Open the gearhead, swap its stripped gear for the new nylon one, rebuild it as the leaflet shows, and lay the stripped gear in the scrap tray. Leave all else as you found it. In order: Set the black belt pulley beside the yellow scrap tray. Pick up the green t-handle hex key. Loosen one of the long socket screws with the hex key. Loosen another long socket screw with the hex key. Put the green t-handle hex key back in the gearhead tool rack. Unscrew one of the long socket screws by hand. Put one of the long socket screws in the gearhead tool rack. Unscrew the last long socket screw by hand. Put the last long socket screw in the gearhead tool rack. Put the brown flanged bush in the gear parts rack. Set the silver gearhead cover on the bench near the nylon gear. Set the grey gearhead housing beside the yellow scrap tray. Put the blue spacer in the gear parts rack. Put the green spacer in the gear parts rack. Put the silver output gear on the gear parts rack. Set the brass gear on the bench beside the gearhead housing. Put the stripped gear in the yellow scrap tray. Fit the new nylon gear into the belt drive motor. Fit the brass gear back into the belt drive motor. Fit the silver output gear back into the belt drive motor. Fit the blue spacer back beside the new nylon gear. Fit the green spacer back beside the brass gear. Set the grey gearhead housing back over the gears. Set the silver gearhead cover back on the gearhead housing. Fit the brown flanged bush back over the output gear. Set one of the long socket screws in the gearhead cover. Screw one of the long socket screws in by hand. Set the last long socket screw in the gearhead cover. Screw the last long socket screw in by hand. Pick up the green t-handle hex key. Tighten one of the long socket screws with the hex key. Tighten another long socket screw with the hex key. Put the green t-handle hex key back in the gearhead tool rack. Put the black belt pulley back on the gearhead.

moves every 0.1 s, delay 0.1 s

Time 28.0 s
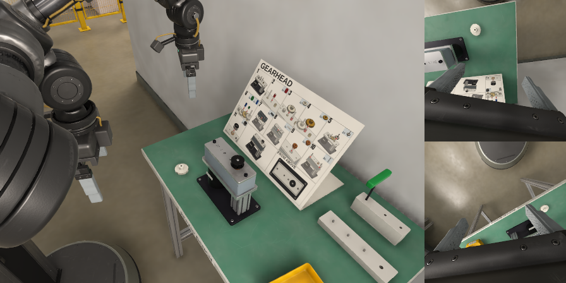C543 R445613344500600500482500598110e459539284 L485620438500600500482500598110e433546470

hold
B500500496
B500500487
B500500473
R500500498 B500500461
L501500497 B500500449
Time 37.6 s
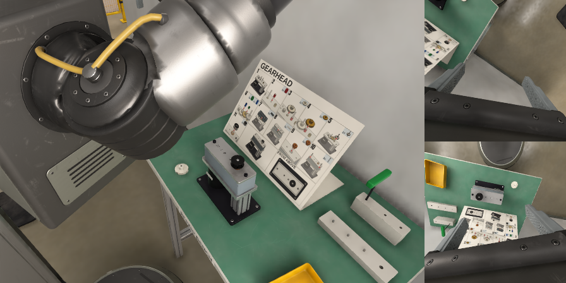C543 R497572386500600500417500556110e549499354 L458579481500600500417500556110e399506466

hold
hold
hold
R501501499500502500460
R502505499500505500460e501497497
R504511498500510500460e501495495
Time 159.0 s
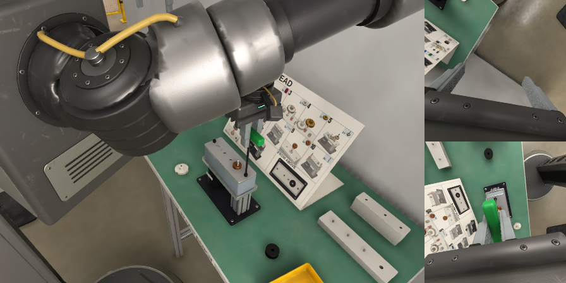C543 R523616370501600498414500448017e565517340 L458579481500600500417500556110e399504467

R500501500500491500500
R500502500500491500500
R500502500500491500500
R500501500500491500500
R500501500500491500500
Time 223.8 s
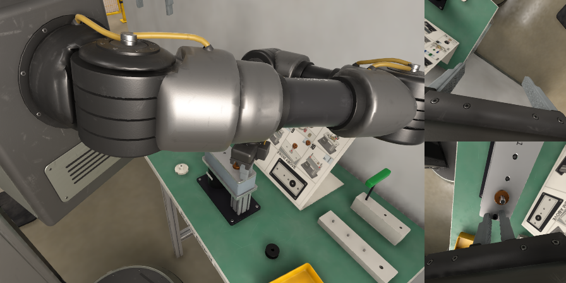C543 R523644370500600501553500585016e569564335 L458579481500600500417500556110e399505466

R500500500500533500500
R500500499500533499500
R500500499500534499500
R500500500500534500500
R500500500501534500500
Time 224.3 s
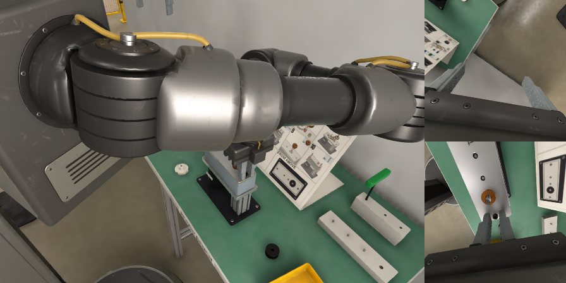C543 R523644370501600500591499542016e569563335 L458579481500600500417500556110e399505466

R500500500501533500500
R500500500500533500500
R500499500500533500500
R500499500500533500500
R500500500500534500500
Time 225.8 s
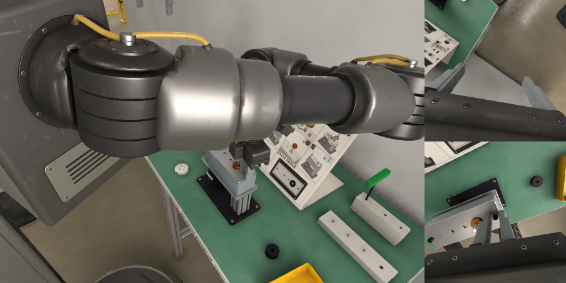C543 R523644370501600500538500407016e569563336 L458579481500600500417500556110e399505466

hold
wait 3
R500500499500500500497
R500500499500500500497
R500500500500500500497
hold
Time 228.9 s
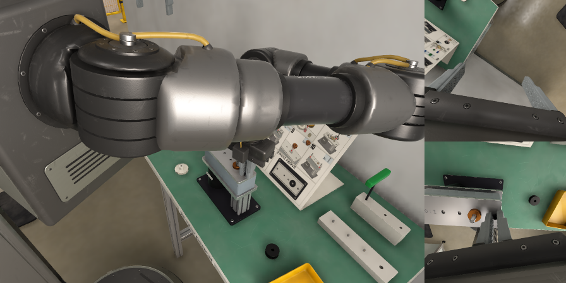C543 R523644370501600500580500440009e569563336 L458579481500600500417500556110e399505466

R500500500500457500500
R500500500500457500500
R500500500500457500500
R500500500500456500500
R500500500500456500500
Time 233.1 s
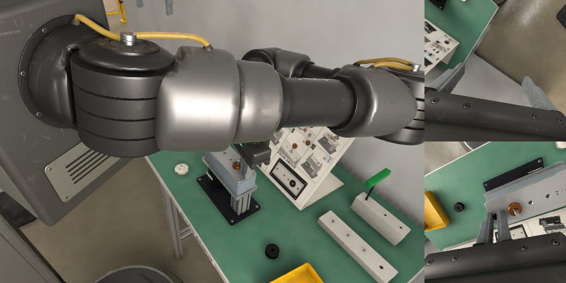C543 R523644370499600500462500592014e569564335 L458579481500600500417500556110e399505466

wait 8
R500500500500503500500
R500500500500514500500
R500500500500526500500
R500500500500532500500
R499499500500534500500
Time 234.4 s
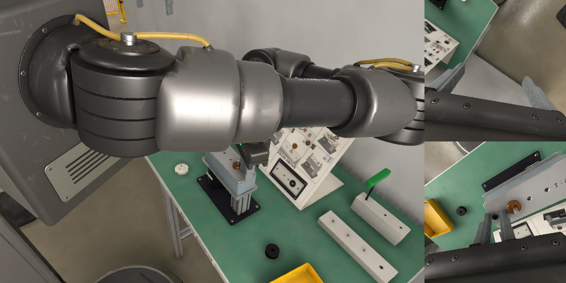C543 R523644370499600500478500598017e569564334 L458579481500600500417500556110e399505466

R499499500500534500500
R500500500500533500500
R500500500500533500500
R500500500500534500500
R500500500500534500500
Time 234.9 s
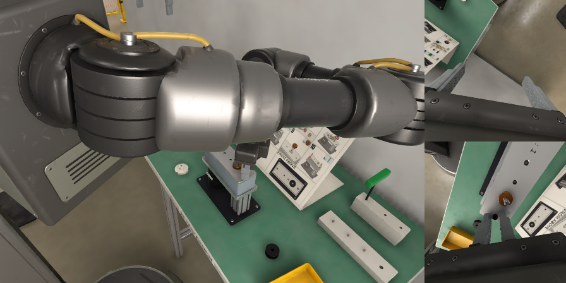C543 R523644370499600500536500593017e569564334 L458579481500600500417500556110e399505466

R500500500500534500500
R500500500500533500500
R500500500500533499500
R500500499500533499500
R499499500500533500500
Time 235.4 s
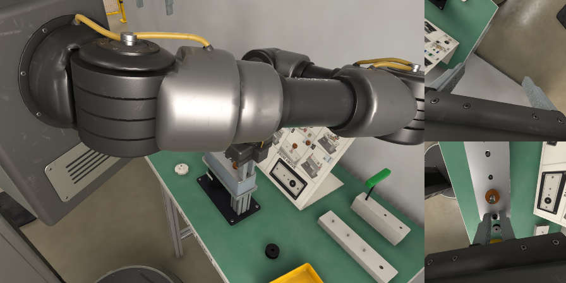C543 R523644370500600501581500558017e569564335 L458579481500600500417500556110e399505466

R499500500501534500500
R500500500501533500500
R500500499500533500500
R500500500500534500500
R500500500500534500500
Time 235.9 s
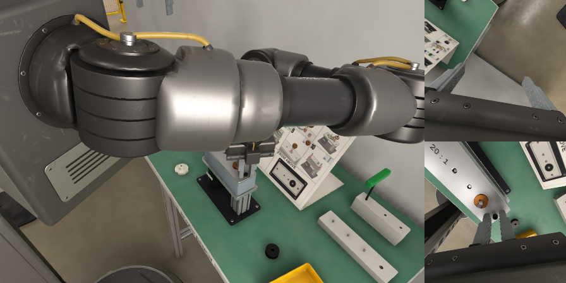C543 R523644370501600501600499504017e569563335 L458579481500600500417500556110e399505466

R500500500500534500500
R500499500500533500500
R500500500500533500500
R500500500500533500500
R500500500500534500500
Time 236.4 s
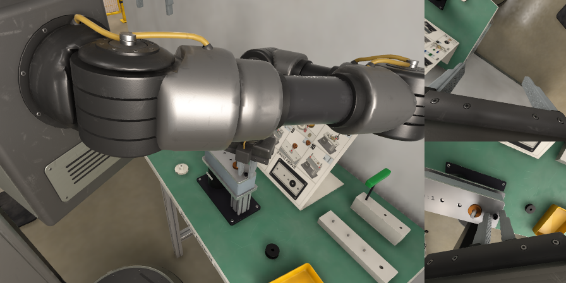C543 R523644370501600501586499449017e569563336 L458579481500600500417500556110e399505466

R500500500500534500500
R500500500500534500500
R500500500500530500500
R500499500500519500500
hold
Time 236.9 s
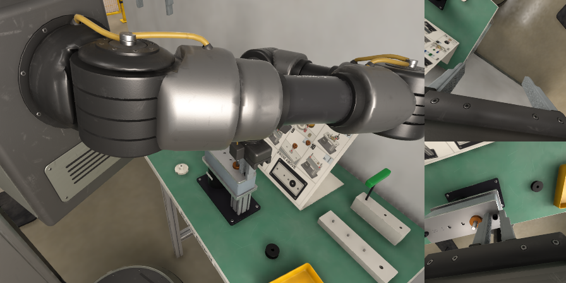C543 R523644370501600500544500410017e569563336 L458579481500600500417500556110e399505466

hold
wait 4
R500500499500500500497
R500500499500500500497
hold
R499500500500500500497
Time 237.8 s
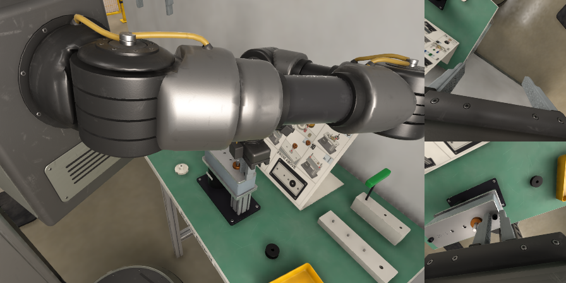C543 R523644370501600500538500408016e569563336 L458579481500600500417500556110e399505466

R499500500500500500497
R500500500500500500497
R500500500500500500497
hold
hold
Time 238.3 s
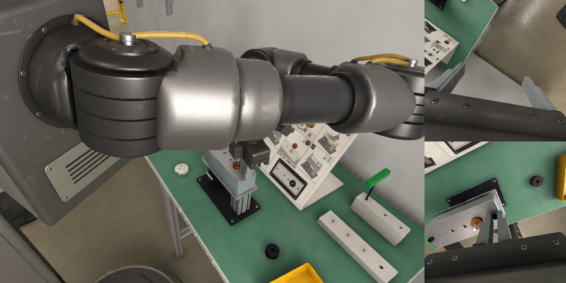C543 R523644370501600500538500408009e569563336 L458579481500600500417500556110e399505466

hold
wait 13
R500500500500496500500
R500500500500482500500
R500500500500467500500
R500500500500459500500
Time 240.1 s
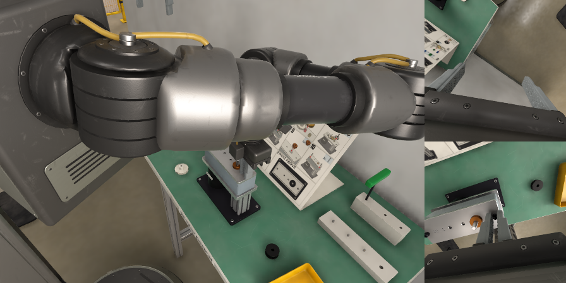C543 R523644370501600500552500415009e569563336 L458579481500600500417500556110e399505466

R500500500500457500500
R500500500500456500500
R500500500500456500500
R500500500500457500500
R500500500500457500500
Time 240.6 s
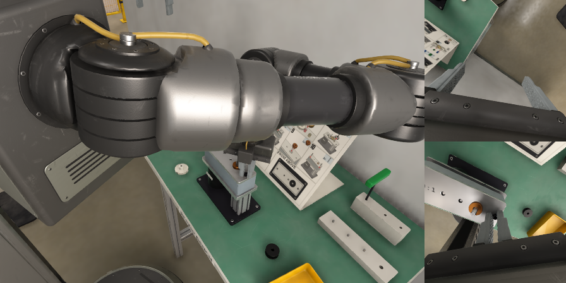C543 R523644370501600501596500473009e569563335 L458579481500600500417500556110e399505466

R500500500500457500500
R500500500500457500500
R500500500500457500500
R500500500500457500500
R500500500500457500500
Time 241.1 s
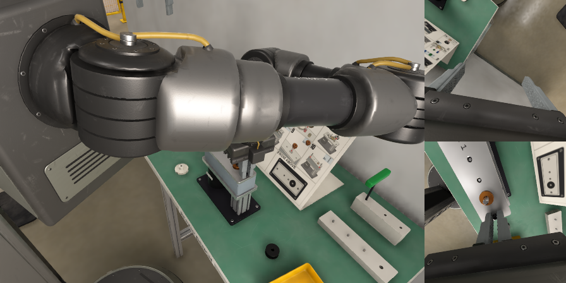C543 R523644370500600501589500545009e569563335 L458579481500600500417500556110e399505466

R500500500500457500500
R500500500500457500500
R500500500500457500500
R500500500500456500500
R500500500500457500500
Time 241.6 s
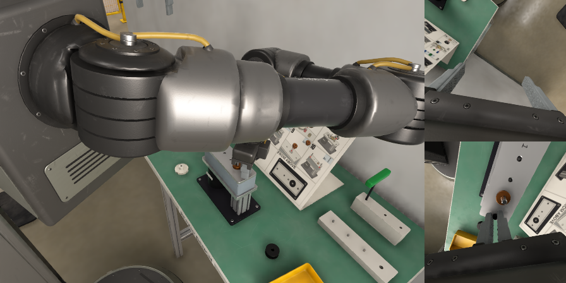C543 R523644370500600501535500594009e569564335 L458579481500600500417500556110e399505466

R500500500500457500500
R500500500500457500500
R500500500500460500500
R500500500500475500500
R500500500500490500500
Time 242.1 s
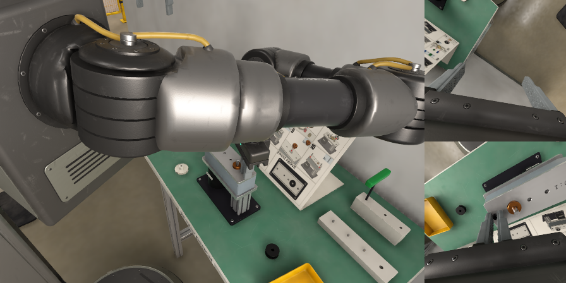C543 R523644370499600500465500594009e569563335 L458579481500600500417500556110e399505466

R500500500500498500500
hold
hold
hold
R500499500
hold
R500500500
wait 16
R500500500500500500507e500496502
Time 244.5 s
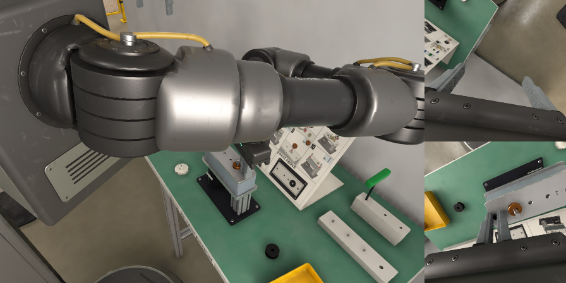C543 R523644370499600500462500592009e569563335 L458579481500600500417500556110e399505466

hold
hold
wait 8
R499500500500500500497
hold
R500500500500500500497
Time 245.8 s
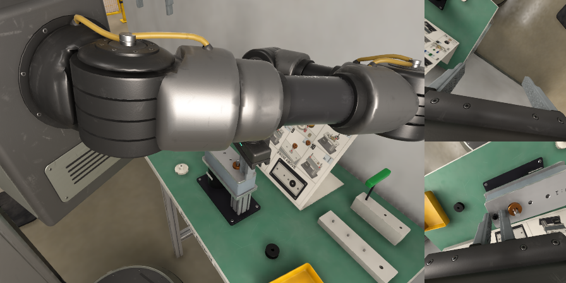C543 R523644370499600500462500592013e569562335 L458579481500600500417500556110e399505466

hold
R500500500500500500497
hold
hold
hold
hold
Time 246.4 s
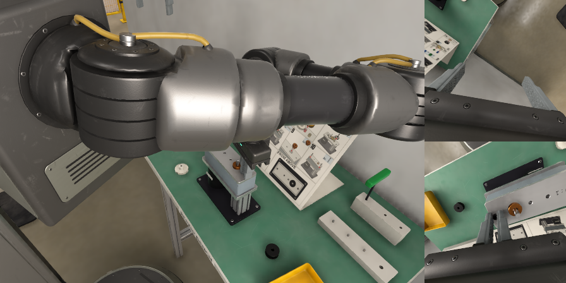C543 R523644370499600500461500592009e569562335 L458579481500600500417500556110e399505466

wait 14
R500500500500500500507
hold
hold
hold
hold
hold
hold
hold
hold
hold
hold
hold
hold
hold
R500500500500504500500
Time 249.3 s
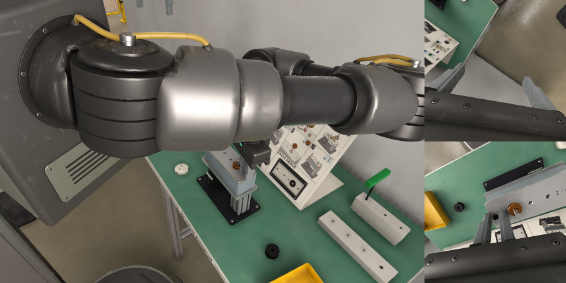C543 R523644370499600500461500592016e569562335 L458579481500600500417500556110e399505466

R500500500500515500500
R500500500500527500500
R499500500500532500500
R499499500500534500500
R499499500500534500500
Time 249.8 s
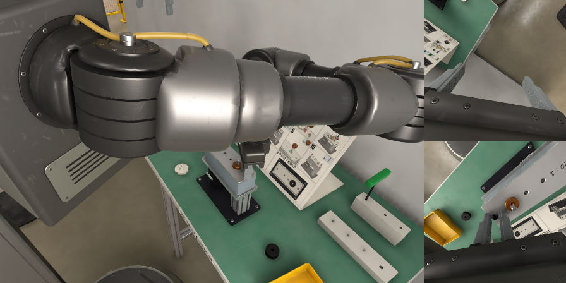C543 R523644370499600500497500600016e569563335 L458579481500600500417500556110e399505466

R500500500499533500500
R500500499499533500500
R500500499500533500500
R500500500500533500500
R500500500500533500500
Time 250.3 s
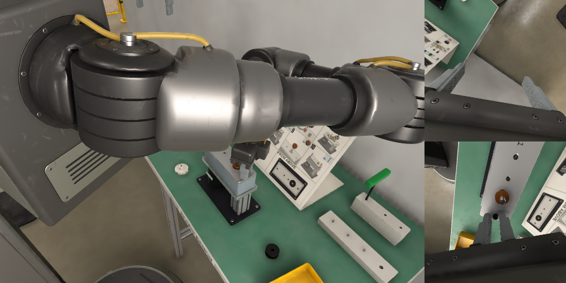C543 R523644370499600500552500585016e569563335 L458579481500600500417500556110e399505466

R500500500500534500500
R499500500500534500500
R499500500500534500500
R500500500500533500500
R500500500500534500500
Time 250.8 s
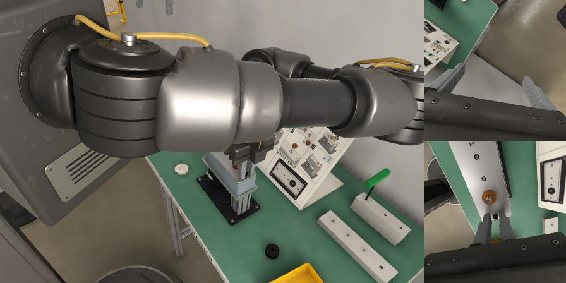C543 R522644370499600500590501543016e569564335 L458579481500600500417500556110e399505466

R500500500499534500500
R500500500499534500500
R500499500500533500500
R499499500500533500500
R499500500500533500500
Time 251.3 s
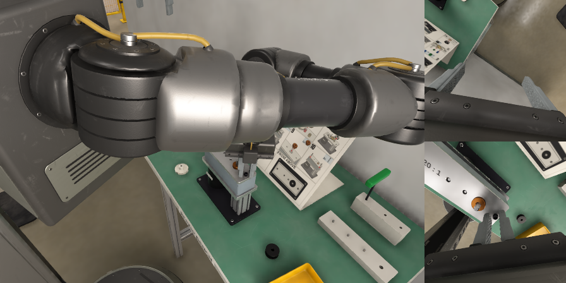C543 R523644370499600500599501486016e569564335 L458579481500600500417500556110e399505466

R500500500500534500500
R500500500500534500500
R500500500500534500500
R500500500499533500500
R500500500499533500500
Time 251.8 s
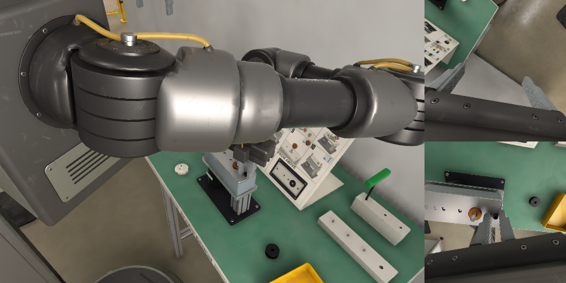C543 R522644370499600501575501434016e569564334 L458579481500600500417500556110e399505466

R501500500500534500500
R500500500500530500500
R500500499500518500500
hold
hold
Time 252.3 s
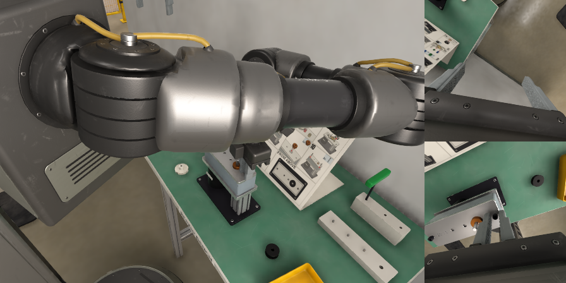C543 R523644370499600500538501408016e569564334 L458579481500600500417500556110e399505466

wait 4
R499499500500500500497
R499499501500500500497
R500500501500500500497
R500500500500500500497
hold
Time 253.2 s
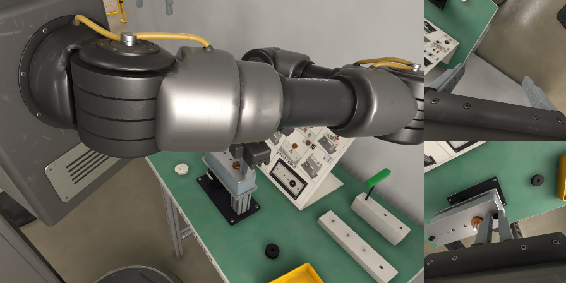C543 R523644370499600500539501408013e569564335 L458579481500600500417500556110e399505466

R500500500500500500497
hold
hold
hold
hold
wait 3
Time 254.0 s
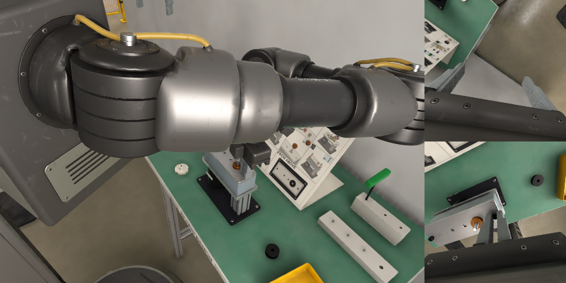C543 R523644370499600500539501408009e569564334 L458579481500600500417500556110e399505466

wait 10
R500500500500498500500
R500500500500492500500
R500500500500487500500
R500500500500484500500
R500500500500483500500
R500500500500483500500
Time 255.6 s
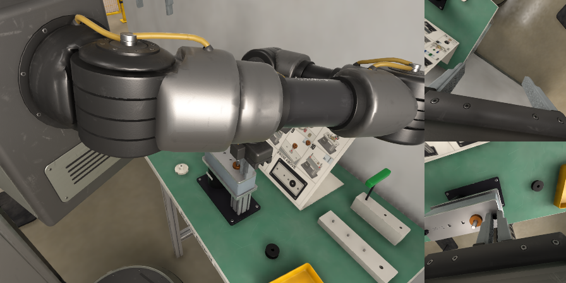C543 R523644370499600500552501415009e569564334 L458579481500600500417500556110e399505466

R500500500500483500500
R500500500500483500500
R500500500500484500500
R500500500501484500500
R500500500501484500500
